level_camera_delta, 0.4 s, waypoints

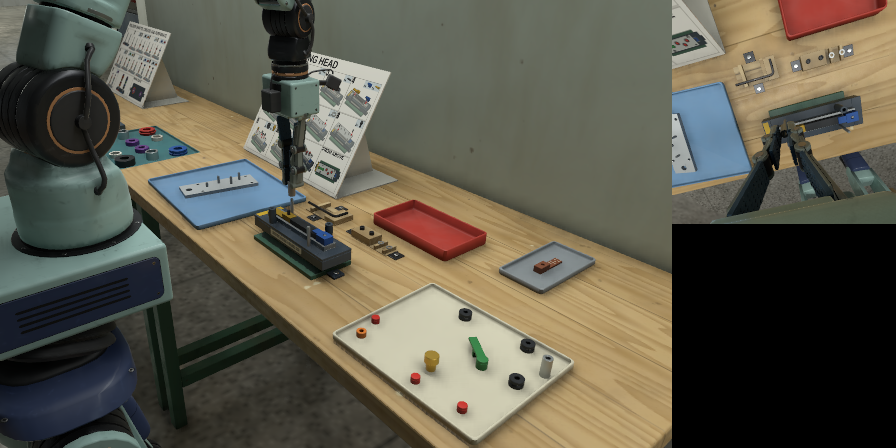R -77 394 994, 0 100 -1, 61 0 -79, 13. Base. Camera 522, 0 45 90, 100 -1 0

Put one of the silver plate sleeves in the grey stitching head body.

R500503499501499500498 B500500500
